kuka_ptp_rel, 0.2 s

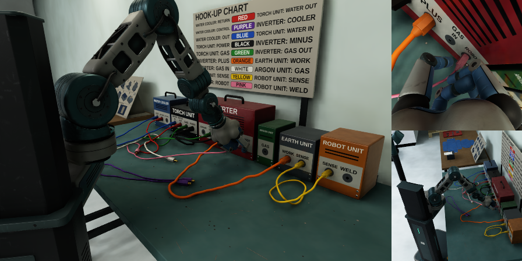R joints 128 -72 39 115 1 -15 92, 252 -570 57, 37 -56 -74, -84 -54 -1, 26, tips 0 -22 157, -13 0 129, 0 22 157, 23 0 97. Torso joints 596. Base. Camera -619 -305 391, 95 -11 -28, -13 -99 -2

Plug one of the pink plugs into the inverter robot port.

PTP_REL {A1 -0.46, A2 -0.41, A3 -5.83, A4 1.92, A5 -0.29, A6 5.69, A7 -1.08}
GRIP(25.6)
